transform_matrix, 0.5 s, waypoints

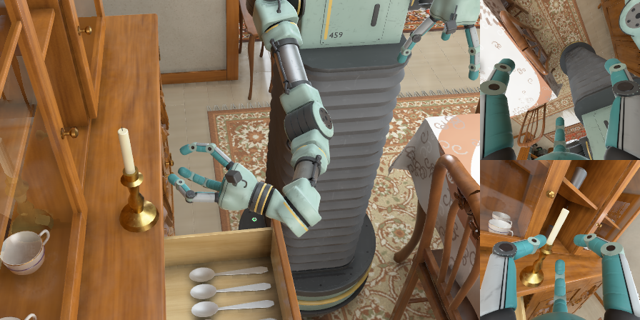R 532 -455 360, -47 -88 12, -88 47 -4, 49, tips 0 -33 146, 29 17 147, -28 16 146. L 379 96 478, 0 0 -100, 0 -100 0, 142, tips 0 82 147, 71 -41 147, -71 -41 147. Camera 1271 -441 1119, -70 9 -71, 12 99 1
right matrix: 0.019 -0.884 -0.467 0.532 0.126 0.466 -0.876 -0.455 0.992 -0.042 0.120 0.360; gripper: 0.049; thumb: 0.000 -0.033 0.146; index: 0.029 0.017 0.147; middle: -0.028 0.016 0.146
left matrix: 1.000 0.001 -0.002 0.379 0.001 -1.000 -0.001 0.096 -0.002 0.001 -1.000 0.478; gripper: 0.142; thumb: 0.000 0.082 0.147; index: 0.071 -0.041 0.147; middle: -0.071 -0.041 0.147

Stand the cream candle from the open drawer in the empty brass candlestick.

done
